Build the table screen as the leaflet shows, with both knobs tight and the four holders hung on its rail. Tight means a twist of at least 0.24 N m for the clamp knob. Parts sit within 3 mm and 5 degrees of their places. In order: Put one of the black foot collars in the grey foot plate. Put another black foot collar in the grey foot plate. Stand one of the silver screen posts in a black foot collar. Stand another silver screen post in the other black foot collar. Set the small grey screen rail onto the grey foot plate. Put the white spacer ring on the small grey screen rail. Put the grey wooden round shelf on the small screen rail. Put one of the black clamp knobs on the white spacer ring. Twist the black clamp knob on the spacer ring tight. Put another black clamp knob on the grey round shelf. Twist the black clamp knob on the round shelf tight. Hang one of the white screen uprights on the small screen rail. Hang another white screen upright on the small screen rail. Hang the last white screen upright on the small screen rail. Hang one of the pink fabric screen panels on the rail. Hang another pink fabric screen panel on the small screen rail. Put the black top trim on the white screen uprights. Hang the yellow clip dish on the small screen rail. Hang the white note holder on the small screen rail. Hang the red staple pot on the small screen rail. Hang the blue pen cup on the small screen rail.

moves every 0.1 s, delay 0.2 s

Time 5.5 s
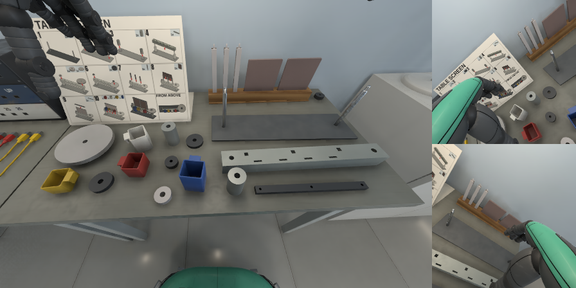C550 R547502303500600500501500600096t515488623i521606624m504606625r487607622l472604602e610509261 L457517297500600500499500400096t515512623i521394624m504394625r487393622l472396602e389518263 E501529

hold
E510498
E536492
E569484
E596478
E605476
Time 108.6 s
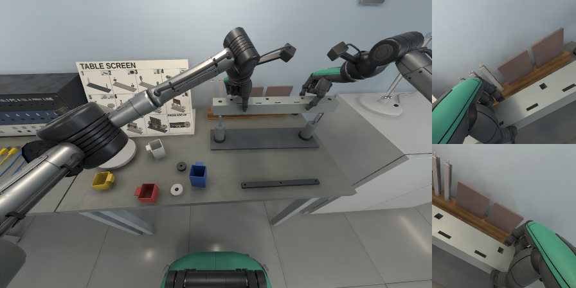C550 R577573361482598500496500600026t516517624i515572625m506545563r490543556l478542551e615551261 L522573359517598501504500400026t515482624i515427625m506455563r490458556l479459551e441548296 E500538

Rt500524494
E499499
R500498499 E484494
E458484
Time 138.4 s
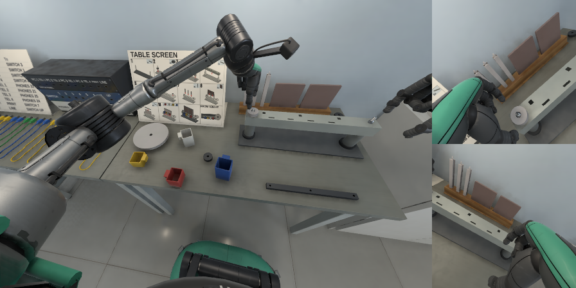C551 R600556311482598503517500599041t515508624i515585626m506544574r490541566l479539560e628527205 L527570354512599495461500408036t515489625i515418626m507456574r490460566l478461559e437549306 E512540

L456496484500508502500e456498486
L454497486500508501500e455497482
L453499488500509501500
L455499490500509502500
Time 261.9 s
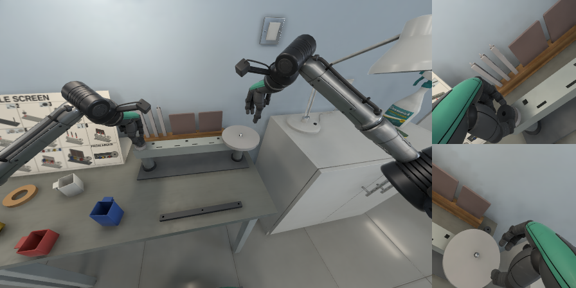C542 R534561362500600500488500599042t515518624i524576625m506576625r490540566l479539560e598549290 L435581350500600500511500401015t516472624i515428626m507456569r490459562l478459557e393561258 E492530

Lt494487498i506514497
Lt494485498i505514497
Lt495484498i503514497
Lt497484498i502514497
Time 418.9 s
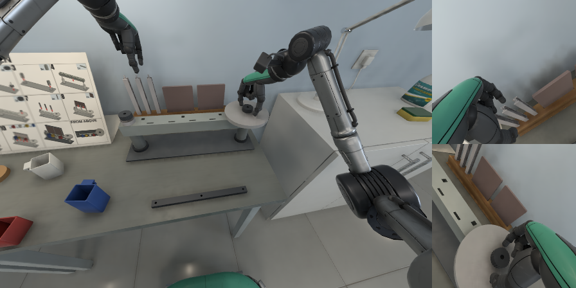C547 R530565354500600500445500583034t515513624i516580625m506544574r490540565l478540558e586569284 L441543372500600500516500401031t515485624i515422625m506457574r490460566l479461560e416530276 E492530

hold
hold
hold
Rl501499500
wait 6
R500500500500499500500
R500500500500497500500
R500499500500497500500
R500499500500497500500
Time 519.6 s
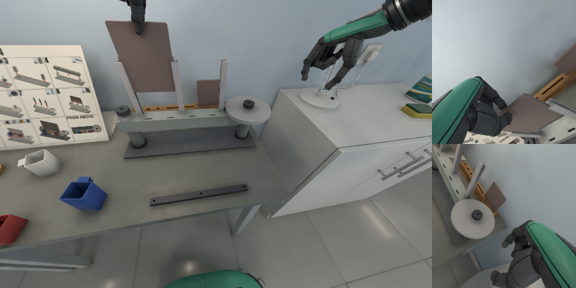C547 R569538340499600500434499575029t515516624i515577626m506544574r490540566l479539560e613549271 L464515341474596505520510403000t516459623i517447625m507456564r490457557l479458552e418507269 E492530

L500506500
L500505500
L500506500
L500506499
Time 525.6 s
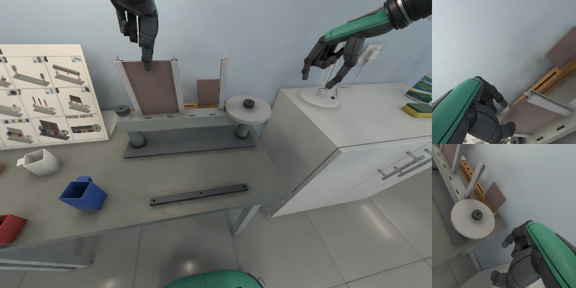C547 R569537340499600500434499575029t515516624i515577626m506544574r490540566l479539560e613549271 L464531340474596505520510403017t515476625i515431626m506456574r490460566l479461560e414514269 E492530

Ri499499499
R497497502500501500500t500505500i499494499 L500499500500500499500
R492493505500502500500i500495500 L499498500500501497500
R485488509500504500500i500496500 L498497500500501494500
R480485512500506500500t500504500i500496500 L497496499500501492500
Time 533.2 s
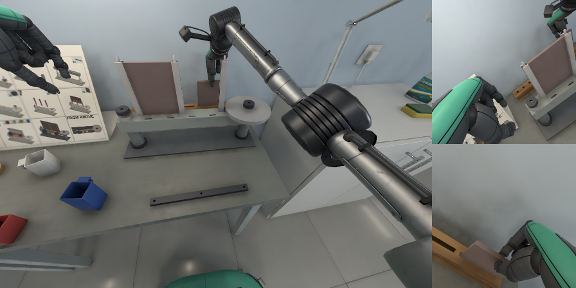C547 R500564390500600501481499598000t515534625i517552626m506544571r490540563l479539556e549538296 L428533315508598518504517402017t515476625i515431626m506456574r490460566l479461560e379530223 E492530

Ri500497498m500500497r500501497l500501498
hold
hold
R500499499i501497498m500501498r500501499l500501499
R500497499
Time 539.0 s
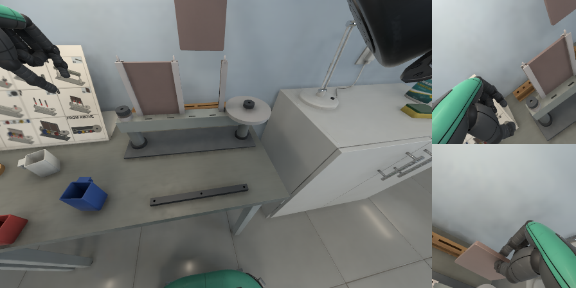C547 R494494360500600501491499600000t515534625i517552626m506545566r490542558l478541552e541495284 L428533315508598518504517402017t515476625i515431626m506456574r490460566l479461560e379529222 E492530

R500499478
R500501478
R499499483
R500500488e509499501
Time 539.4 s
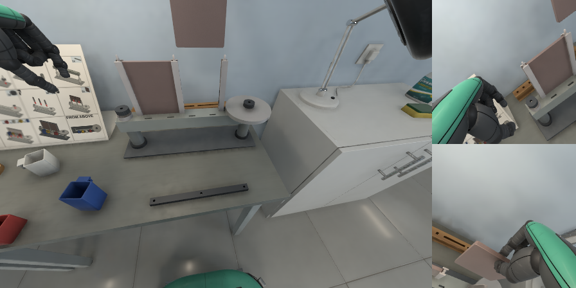C547 R494491352500600501491499600000t515534625i517552626m506545566r490542558l478541552e549495286 L428533315508598518504517402017t515476625i515431626m506456574r490460566l479461560e379529223 E492530

R500501493e506498499
Re502498499
hold
hold
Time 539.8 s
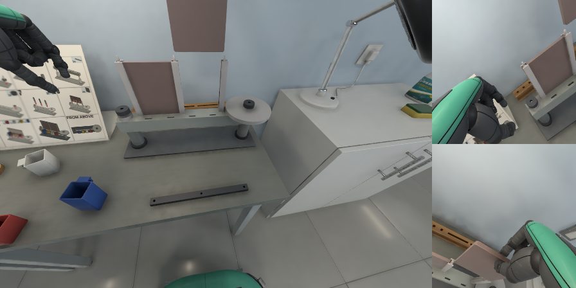C547 R493491347500600501491499600000t515534625i517552626m506545566r490542558l478541552e553495287 L428533315508598518504518402017t515476625i515431626m506456574r490460566l479461560e379529223 E492530

hold
hold
R500499499
hold
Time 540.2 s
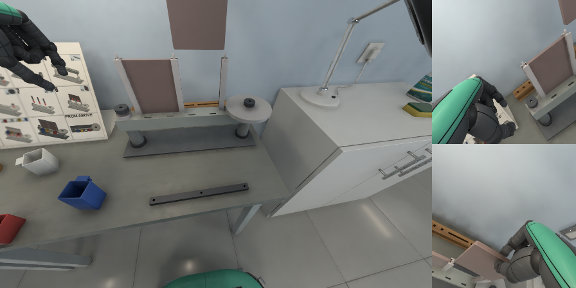C547 R493491346500600501491499600000t515534625i517552626m506545566r490542558l478541552e553494286 L428532314508598518504517402017t515476625i515431626m506456574r490460566l479461560e379529223 E492530

hold
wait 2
R500500499500499500500
R500501499501499500500e507499500
R501501499501499501500e509498500
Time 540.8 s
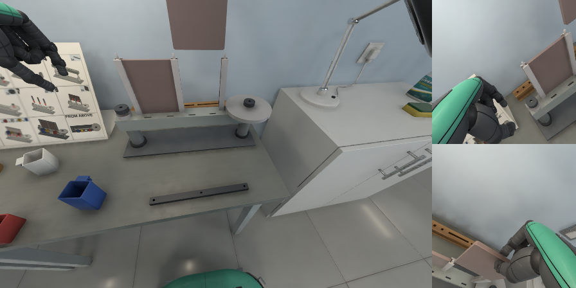C547 R493490346500600501491499600000t515534625i517552626m506545566r490542558l478541552e553494286 L428532315508598518504517402017t515476625i515431626m506456574r490460566l479461560e379529223 E492530

R501500499501499501500e508498500
R501502500500498501500e505501501
R500501500
R501502500501499500500
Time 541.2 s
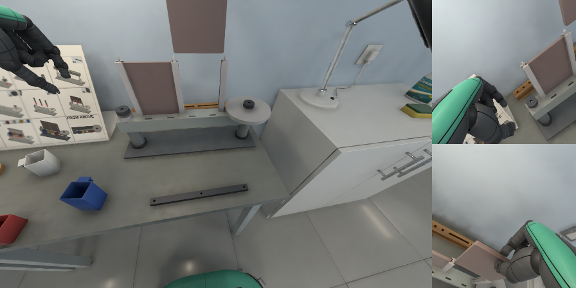C547 R494492347500600502490498599000t515534625i517552626m506545566r490542558l478541552e555495287 L428533315508598518504517402017t515476625i515431626m506456574r490460566l479461560e379529223 E492530

R501500500501499501500
R501502499
R500504499
R500504499
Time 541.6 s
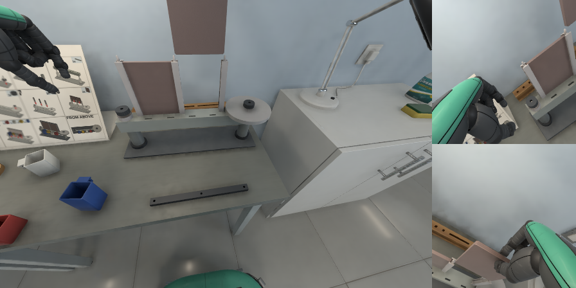C547 R494493347499600503488497599000t515534625i517552626m506545566r490542558l478541552e557495287 L428533315508598518504517402017t515476625i515431626m506456574r490460566l479461560e379529222 E492530

R500504500
R500504500
R500504500t500509499i501494498l500499501
Ri501494498
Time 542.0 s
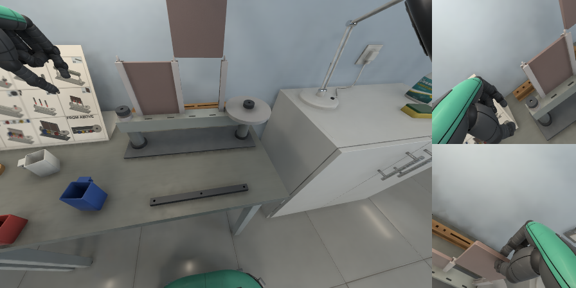C547 R493495347498600503487497599000t516535624i517551625m506545566r490542558l479541552e558497288 L428533315508598518504517402017t515476625i515431626m506456575r490460566l479461560e379529223 E492530

hold
Rt501509498
hold
Rm500499501r500500501
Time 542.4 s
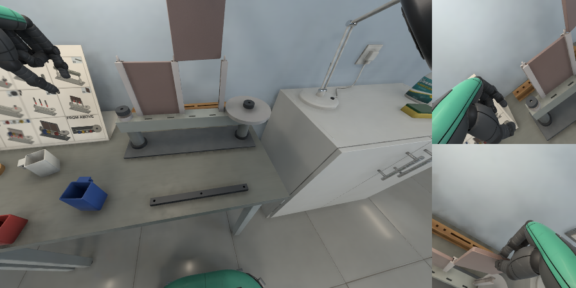C547 R493496347498600503487497599000t514537625i517549625m506545566r490542558l479540553e559497288 L428533315508598518504517402017t515476625i515431626m506456575r490460566l479461560e379529223 E492530

R501499500500501500500i501497499
R501499500500502500500r500499501
R501499499500503500500t502508498i500497499m500500501l500500501
hold
R500499499500502499500
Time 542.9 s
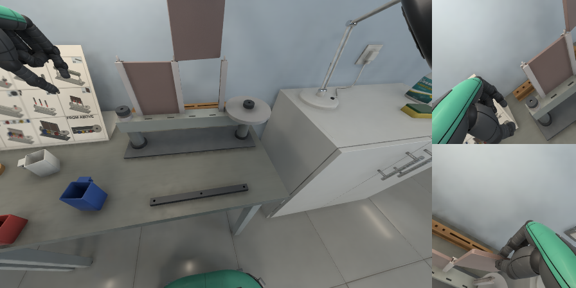C547 R494496347498600503489497599000t514537625i518549625m506544566r490542559l479540553e559497288 L428533315508598518504517402017t515476625i515431626m506456575r490460566l479461560e379529223 E492530

R500499499500502499500e500495497
Rr500500501
hold
Rt502507498
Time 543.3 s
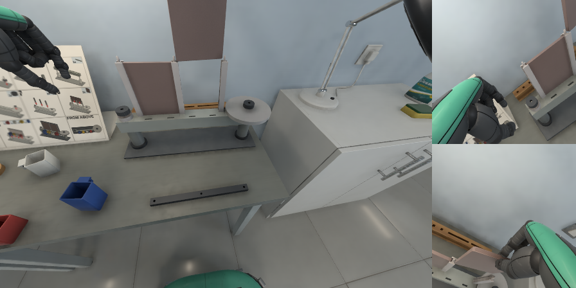C547 R494496347499600502492498600000t515538625i517550625m506544567r490541559l479540554e558496288 L428533315508598518504517402017t515476625i515431626m506456575r490460566l479461560e379529223 E492530

Rm500500501
hold
Rt500508498i501494498
hold
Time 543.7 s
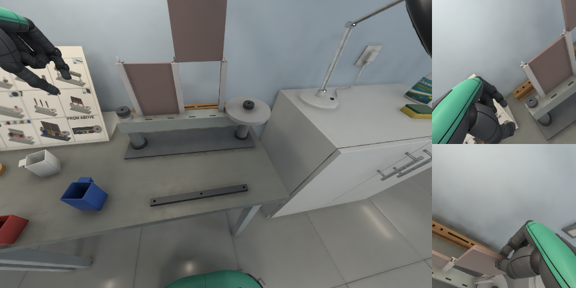C547 R494496347499600503492497600000t515538625i517550625m506544568r490541560l478540554e558496288 L428534315508598518504517402017t515476625i515431626m506456575r490460566l479461560e379529223 E492530

hold
hold
R500499500500501500500
R500499500500502500500
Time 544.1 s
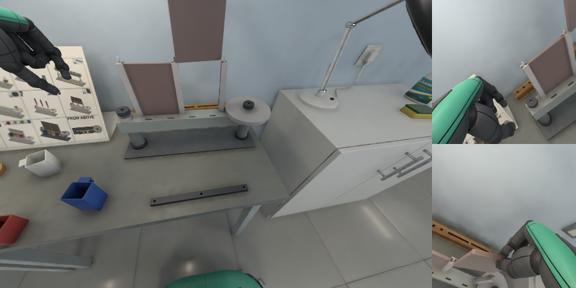C547 R494496347499600503492497600000t514538625i517549625m506544568r490541560l478540554e558496288 L428533315508598518504517402017t515476625i515431626m506456575r490460566l479461560e379529223 E492530

R501499499501503500500
R501499499501503500500t503508498i501495498
R501499499500503500500
R500499499500502500500
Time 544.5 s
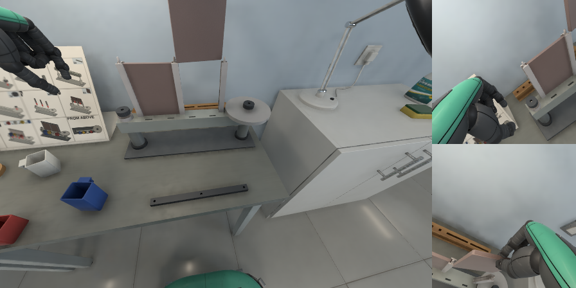C547 R494496347499600503495497600000t514538625i517549625m506544568r490541560l478540554e558496288 L428533315508598518504517402017t515476625i515431626m506456575r490460566l479461560e379529223 E492530

R500499499500502500500
R500499499500503500500e500496497
R500499500500503500500t502510497i501496498l500500501e500494496
R501499500500502500500e501494496
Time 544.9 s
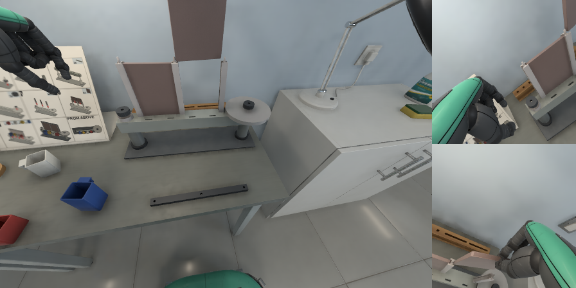C547 R494496347499600503499497600000t514537626i517548624m506544568r490541560l478540554e558496287 L428533315508598518504517402017t515476625i515431626m506456575r490460566l479461560e379529223 E492530

Rt501506499i499503501
R501499500500501500500t502511498i500496499
hold
Rt503509498
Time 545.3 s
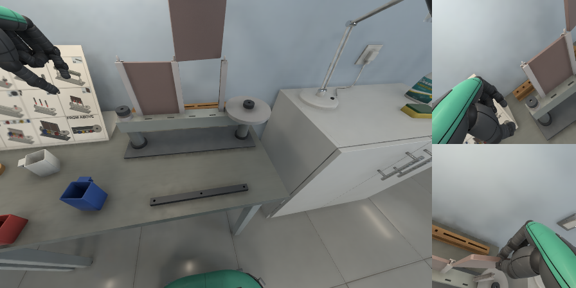C547 R494495347500600503501497600000t513537626i517549625m506544568r490541560l478540555e558493286 L428533315508598518504517402017t515476625i515431626m506456575r490460566l479461560e379529223 E492530

hold
R499500499500503500500
R499500498500506500500
R499499497500508500500
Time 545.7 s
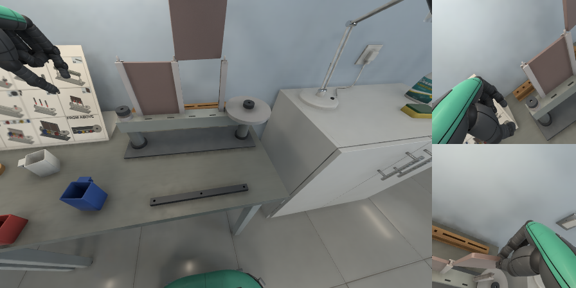C547 R494495346500600503502497600000t513537626i517548625m506544568r490541560l478540555e558493286 L428533315508598518504517402017t515476625i515431626m506456575r490460566l479461560e379529223 E492530

R500499498500509499500t503510497
R500499499500508499500
R499499499500506499500e495494495
Re498495496
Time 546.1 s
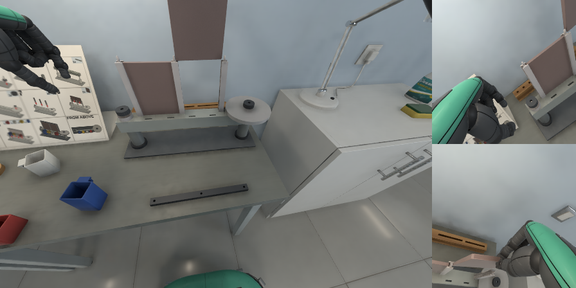C547 R494495346501600503513497599000t513537626i517548625m506544568r490541560l478540555e555492285 L428533315508598518504517402017t515476625i515431626m506456575r490460566l479461560e379529223 E492530

hold
hold
hold
hold
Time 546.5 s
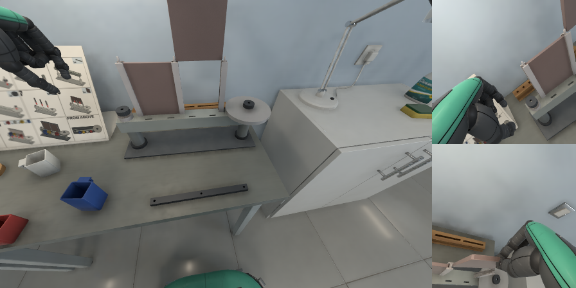C547 R494495346501600503517497598000t512537626i517548625m506544568r490541560l478540555e554491284 L428533315508598518504517402017t515476625i515431626m506456575r490460566l479461560e379529223 E492530

hold
hold
hold
hold
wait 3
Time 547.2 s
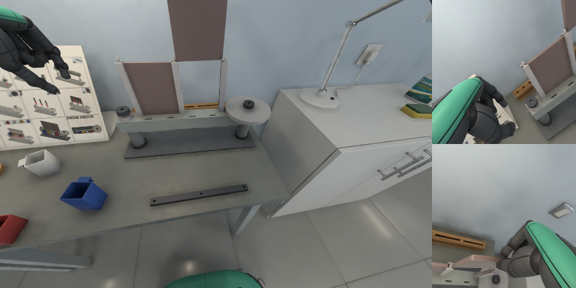C547 R494495346501600503517497598000t512537626i517548625m506544568r490541560l478540555e553491284 L428533315508598518504517402017t515476625i515431626m506456575r490460566l479461560e379529223 E492530

hold
hold
hold
hold
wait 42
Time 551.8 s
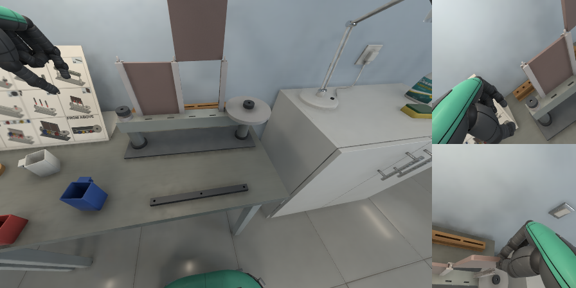C547 R494495346501600503517497598000t512537626i517548625m506544568r490541560l478540555e554491284 L428533315508598518504517402017t515476625i515431626m506456575r490460566l479461560e379529223 E492530

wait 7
R501499500500501500500
R501498500499503500500
R501498500498503500500
R500498500497503500500
R500499501498504500500
R500499501498504500500
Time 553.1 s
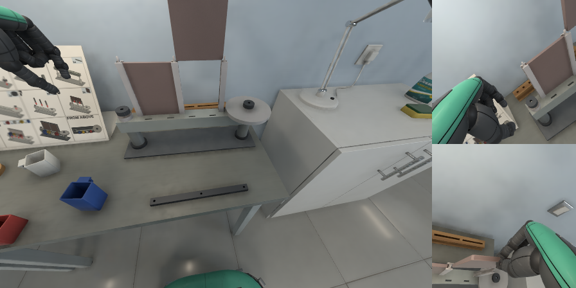C547 R494495346501600501520498598000t512537626i517548625m506544568r490541560l478540555e552491284 L428533315508598518504517402017t515476625i515431626m506456575r490460566l479461560e379529223 E492530

R500500501498503500500
R500499501498502500500
hold
R500499500500501500500
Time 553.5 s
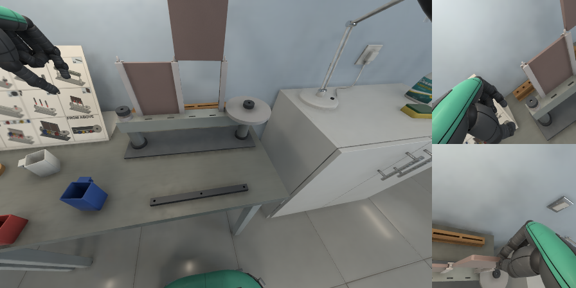C547 R494495346501600498525502597000t512537626i517548625m506544568r490541560l478540555e548490283 L428533315508598518504517402017t515476625i515431626m506456575r490460566l479461560e379529223 E492530

hold
hold
hold
R501499499
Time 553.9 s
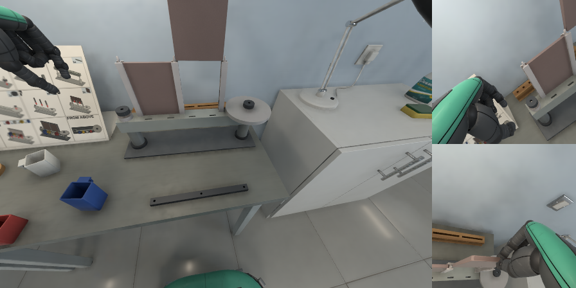C547 R494495346501600497526502596000t512537626i517548625m506544568r490541560l478540555e547490282 L428533315508598518504517402017t515476625i515431626m506456575r490460566l479461560e379529223 E492530

hold
R501500499
R500501499
R500502499
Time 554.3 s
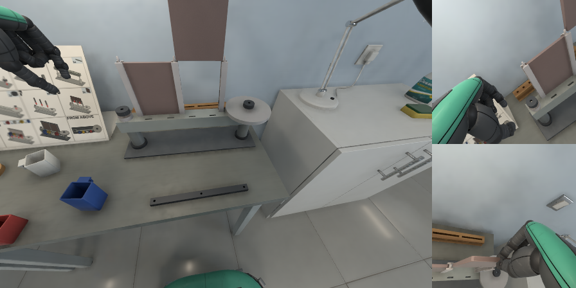C547 R494495346501600497526502596000t512537626i517548625m506544568r490541560l478540555e547490282 L428533315508598518504517402017t515476625i515431626m506456575r490460566l479461560e379529223 E492530

R500503499
R500503500
R500499500
hold
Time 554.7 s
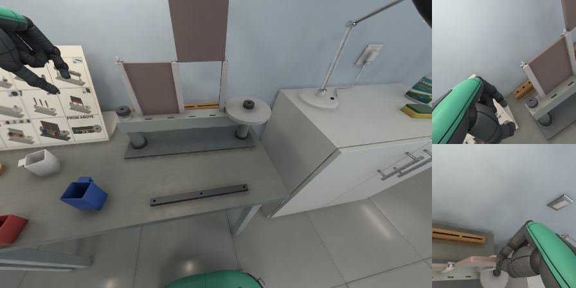C547 R494496346501600497526502596000t512537626i517548624m506544568r490541560l478540555e548490283 L428533315508598518504517402017t515476625i515431626m506456575r490460566l479461560e379529223 E492530

hold
R501500500
hold
hold
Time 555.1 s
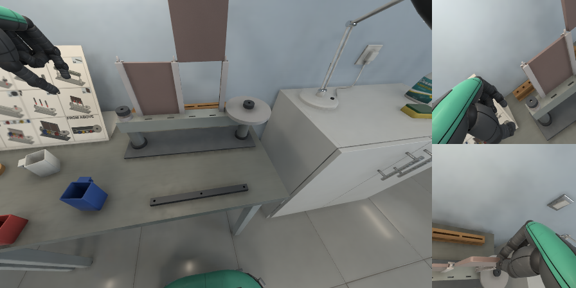C547 R494495346501600497526502596000t512537626i517548624m506544568r490541560l478540555e548490283 L428533315508598518504517402017t515476625i515431626m506456575r490460566l479461560e379529223 E492530

R500499500
R500498500
R500497500499500500500
R500497500498501500500
R500498500498501501500
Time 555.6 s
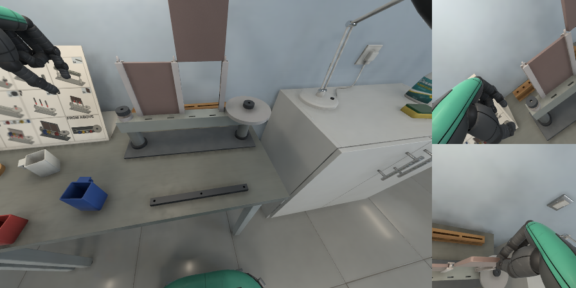C547 R494495346501600497526503596000t512537626i517548624m506544568r490541560l478540555e548490283 L428533315508598518504517402017t515476625i515431626m506456575r490460566l479461560e379529223 E492530

R499500501498501501500
hold
R500500501499501500500
hold
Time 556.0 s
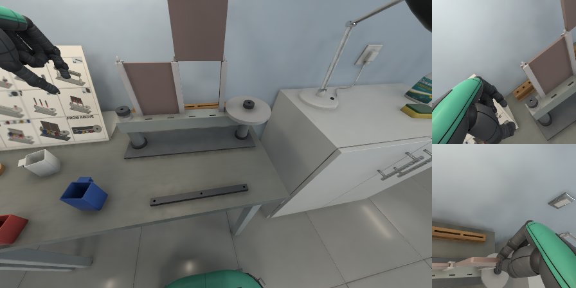C547 R494495346500600494527506596000t512537626i517548624m506544568r490541560l478540555e545490282 L428533315508598518504517402017t515476625i515431626m506456575r490460566l479461560e379529223 E492530

hold
hold
R500500499500501500500
hold
R500500499500502500500
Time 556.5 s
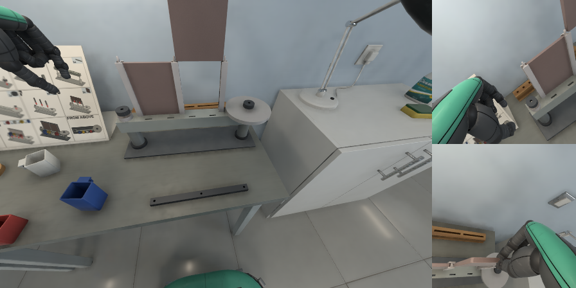C547 R494495347500600493528506596000t512537626i517548624m506544568r490541560l478540555e544490282 L428533315508598518504517402017t515476625i515431626m506456575r490460566l479461560e379529223 E492530

hold
hold
hold
R500500500500501500500
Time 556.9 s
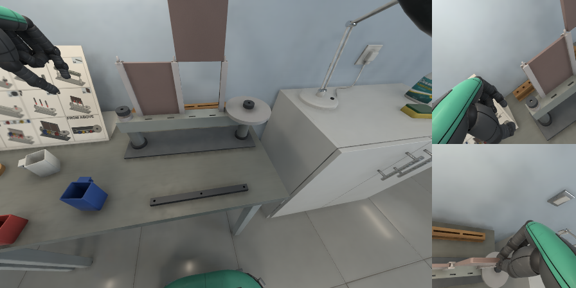C547 R494495347500600493530506595000t512537626i517548624m506544568r490541560l478540555e544490282 L428533315508598518504517402017t515476625i515431626m506456575r490460566l479461560e379529223 E492530

hold
R500499499
R500499499
hold
R500500499500501500500
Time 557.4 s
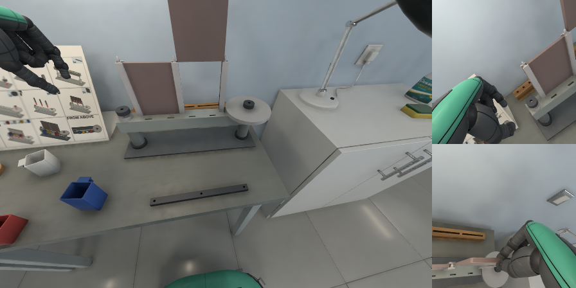C547 R494495347500600493531507595000t512537626i517548624m506544568r490541560l478540555e543490281 L428533315508598518504517402017t515476625i515431626m506456575r490460566l479461560e379529223 E492530

R500501499
R500503499
R501504500
R501504500
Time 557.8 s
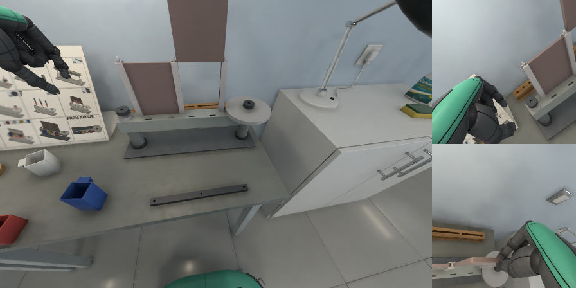C547 R494495346500600493532506595000t512537626i517548624m506544568r490541560l478540555e543490281 L428533315508598518504517402017t515476625i515431626m506456575r490460566l479461560e379529223 E492530

R500503500
R500504499
R500504499
R501502500
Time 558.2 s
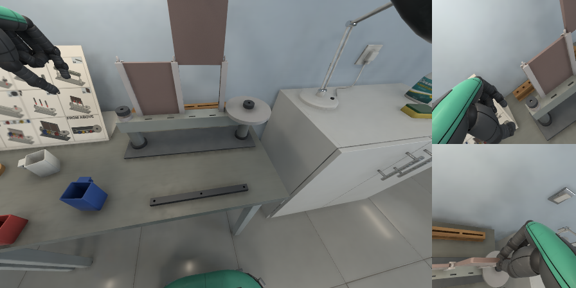C547 R494497346500600493532506594000t512537626i517548624m506544568r490541560l478540555e545491282 L428533315508598518504517402017t515476625i515431626m506456575r490460566l479461560e379529223 E492530

hold
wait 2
R500501499
R500503500
R500505500
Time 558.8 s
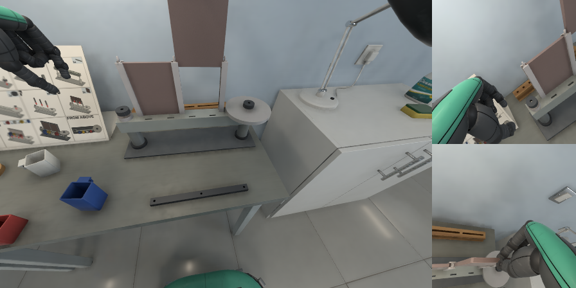C547 R494498346500600493532507594000t512537626i517548624m506544568r490541560l478540555e546492283 L428533315508598518504517402017t515476625i515431626m506456575r490460566l479461560e379529223 E492530

R500505500e505499500
R500505499e506498500
R500504499e505499501
R500505499e504501502
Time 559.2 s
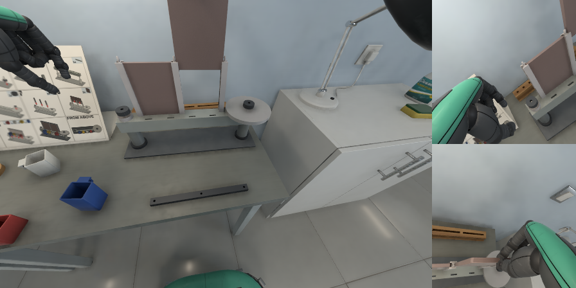C547 R494500346500600493532507595000t512537626i517548624m506544568r490541560l478540555e547492284 L428533315508598518504517402017t515476625i515431626m506456575r490460566l479461560e379529223 E492530

R500506500e504501501
R501506500
R501505500
R500504500
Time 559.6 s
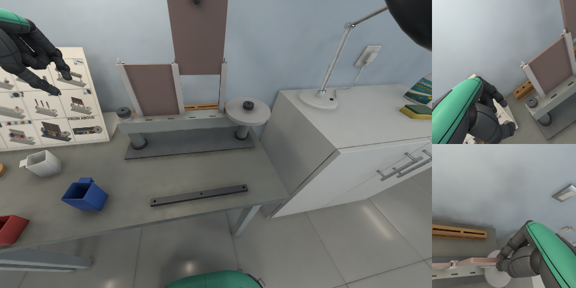C547 R493500348500600493533506594000t512537626i517548624m506544568r490541560l478540555e547489285 L427530317508598518503517402017t515476625i515431626m506456575r490460566l479461560e376526225 E492530

R500505499
R500506499
R500506500
R500506500
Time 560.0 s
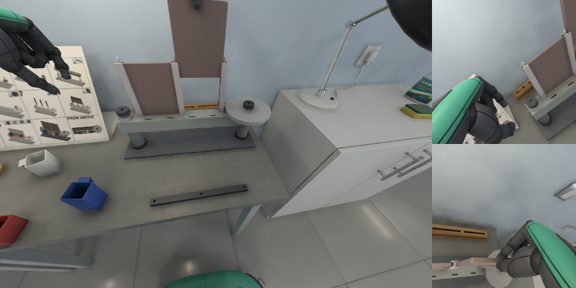C547 R494505346500600493532506594000t512537626i517548624m506544568r490541560l478540555e551493285 L428533315508598518504517402017t515476625i515431626m506456575r490460566l479461560e379529223 E492530

R500505500
R500505500e504499500
R500505500e504498499
R501505499e504498499
